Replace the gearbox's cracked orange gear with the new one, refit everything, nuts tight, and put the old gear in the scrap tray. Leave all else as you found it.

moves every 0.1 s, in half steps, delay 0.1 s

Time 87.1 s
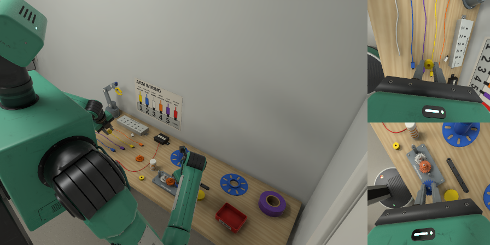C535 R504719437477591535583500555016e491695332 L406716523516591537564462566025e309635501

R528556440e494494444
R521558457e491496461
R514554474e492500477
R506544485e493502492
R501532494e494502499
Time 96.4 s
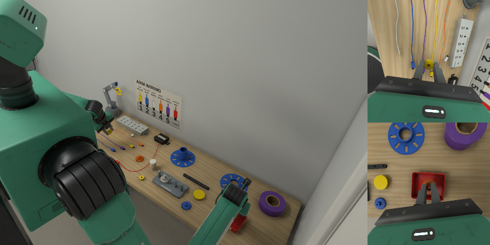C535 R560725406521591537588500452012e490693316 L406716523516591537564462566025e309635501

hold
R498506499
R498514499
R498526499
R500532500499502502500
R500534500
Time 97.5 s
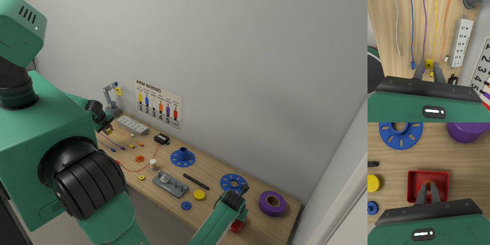C535 R560735406520591536587500451012e489694317 L406716523516591537564462566025e309635501

hold
hold
R501498498500500500518
hold
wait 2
R498492499
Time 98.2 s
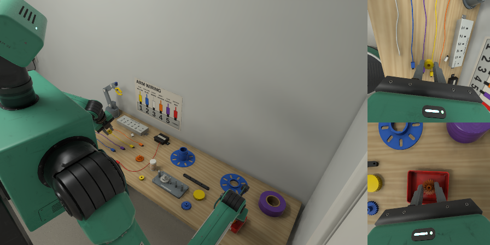C535 R560735406520591536587500451030e489694317 L406716523516591537564462566025e309635501

R498480499e500502504
R496460500500498500500e504500505
R488438505500496500500
R473426520498490499505
R450434537496482500500
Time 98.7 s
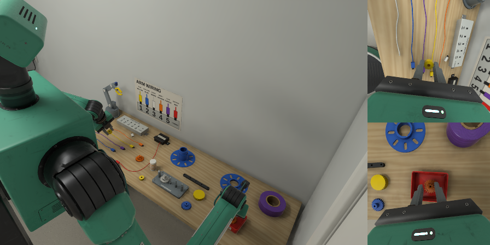C535 R559727407520591536588500452030e490694317 L406716523516591537564462566025e309635501

R430454553493474501500e517498532
R416476566492468502500e510502544
R407492575492464502500e524494536
R404498576492462502500e532488533
R405500574495462502503e522494544
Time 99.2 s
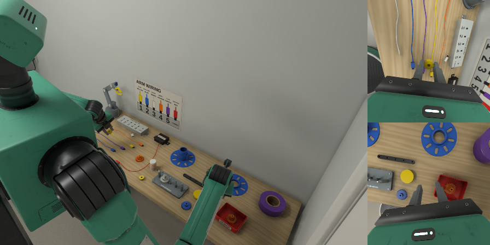C535 R541717422511593534597498474035e494693324 L406716523516591537564462566025e309635501

R405500574496462503500
R403500575496462503500e513496559
R404498576496462503500e510494565
R405498574498462504504e500498571
R405498574500462504500
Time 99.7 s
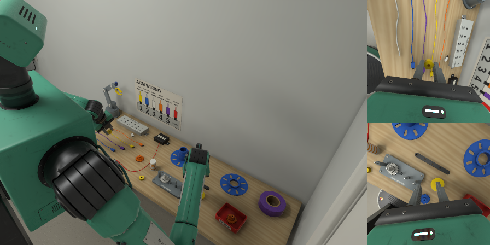C535 R516717442498595531600499509038e498692337 L406716523516591537564462566025e309635501

R405498574500462504500e502490572
R404498576501462503500e498488576
R405498574503462504504e489490578
R405498574503462504500e479492580
R405498574504462505500e477488581
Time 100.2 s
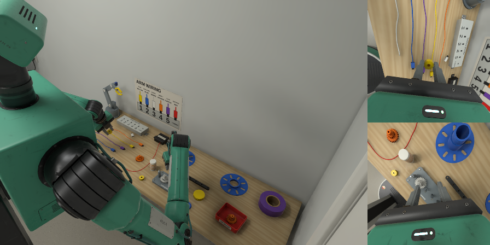C535 R491717462485595528591502542046e497690356 L406716523516591537564462566025e309635501

R404496576506462506500e472486581
R405496574506464506500e470482581
R405498574507464504500e465478581
R409508571507464504500e464478576
R413522569509466505500e459478571
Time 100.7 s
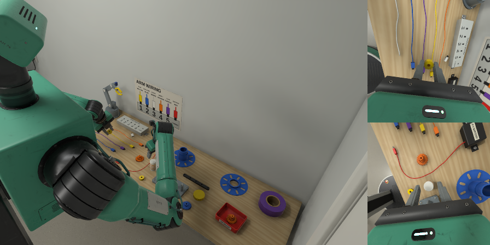C535 R466717482472593525571502570046e489686377 L406716523516591537564462566025e309635501

R427534556509472505500e460482558
R449540540507480504500
R470534522504488502500
R489520508
R497508501
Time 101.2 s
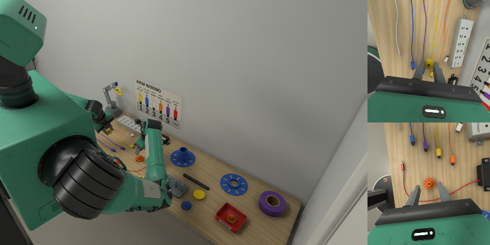C535 R449726495464591522554500584046e480682390 L406716523516591537564462566025e309635501

R502504496502500501500
hold
hold
hold
hold
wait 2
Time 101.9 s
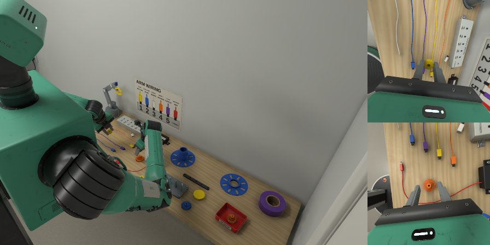C535 R448727496463590523553500585046e480682390 L406716523516591537564462566025e309635501

R500496496
hold
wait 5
R498504499
R496510498
R494522499
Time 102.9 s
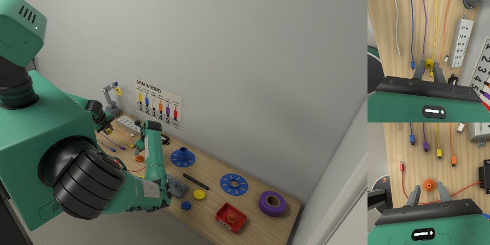C535 R448728496463590523553500585046e480682390 L406716523516591537564462566025e309635501

R494530499
R495530497
R499524497
R499516497
R499508497
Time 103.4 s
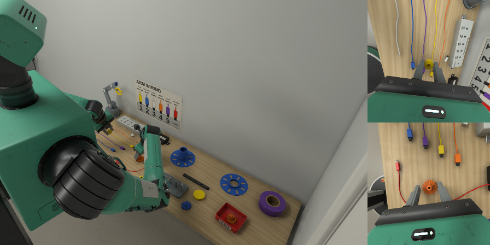C535 R447735496463590523553500585046e478683390 L406716523516591537564462566025e309635501

hold
hold
R501498498501500498460
R501498498501500498460
R499496497500500500465
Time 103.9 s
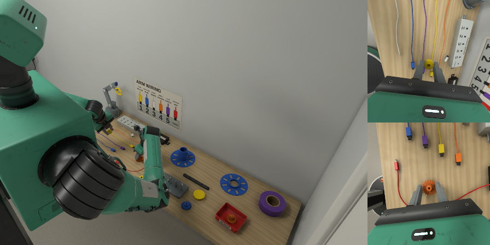C535 R447736496464590523553500585025e478683390 L406716523516591537564462566025e309635501

hold
hold
hold
R502486496
R504472493e502500501
R512452486e511502492
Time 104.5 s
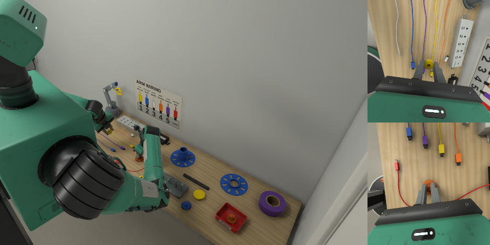C535 R447735496464590523553500585012e478683390 L406716523516591537564462566025e309635501

R517442477
R519452478
R511472483
R505488491
hold
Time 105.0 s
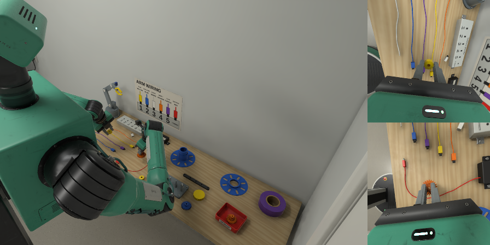C535 R451724492464590523553500585012e482683387 L406716523516591537564462566025e309635501

hold
hold
R502490496
R502480496
R507464492500502500500
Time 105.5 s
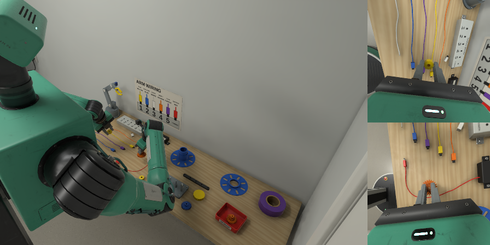C535 R451723492464590523553500585012e483683387 L406716523516591537564462566025e309635501

R514452483500504500500
R532456465500510500500e521506475
R549468447500514500500e525516454
R565482431498520499500e531522435
R577492421498524499500e533522422
